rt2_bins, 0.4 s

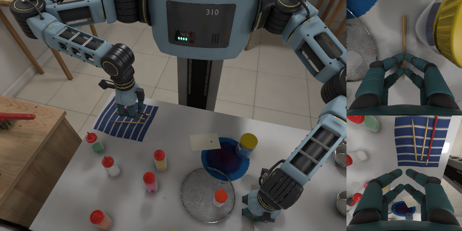R 316 -190 150, 0 0 -100, -99 11 0, 6, tips 19 -11 131, 19 11 131, -19 7 130, -19 -7 130. L 536 236 16, 0 0 -100, 4 100 0, 0, tips 19 7 131, 19 -8 131, -19 -7 131, -19 7 131. Base. Camera 730 46 735, -58 -14 -80, -18 98 -4

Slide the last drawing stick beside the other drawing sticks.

0 128 128 128 128 128 128 242 128 128 128 128 128 128 128 128 128 128 128 128 134 128 127 128 128 130 255 128 128 128 128 128 128 128 128 128 128 128 128 128 128 128
